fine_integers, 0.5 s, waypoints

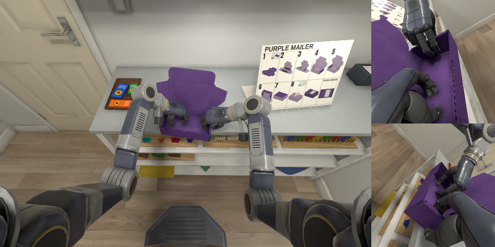R 489 -110 832, 22 6 -97, 16 98 10, 20, tips 15 29 124, 24 64 125, 6 65 125, -10 39 63, -22 39 59. L 518 36 817, 0 1 -100, -28 96 1, 25, tips 15 -26 124, 23 -67 125, 6 -67 124, -10 -40 60, -21 -40 55. Base. Head 0 55. Camera 99 0 1416, 57 0 -82, 0 -100 0
48919,-10960,83177,2496,29151,1221,2047,1515,2905,12408,2387,6436,12547,581,6468,12517,-980,3927,6251,-2166,3910,5944,51843,3559,81692,-4367,31061,99,2537,1496,-2640,12367,2316,-6672,12460,612,-6683,12408,-970,-4033,6049,-2150,-3991,5495,0,0,0,11,9617

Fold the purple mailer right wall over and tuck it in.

48962,-10966,82949,2490,29495,1081,642,1528,3469,12407,2391,5395,12556,680,5570,12523,-1022,4059,6672,-2141,3931,5994,51896,3382,87451,-4311,31139,27,8358,1504,267,12442,2370,-9642,12484,617,-9574,12538,-964,-3973,6439,-2050,-3791,5795,-3,14,1,13,9613
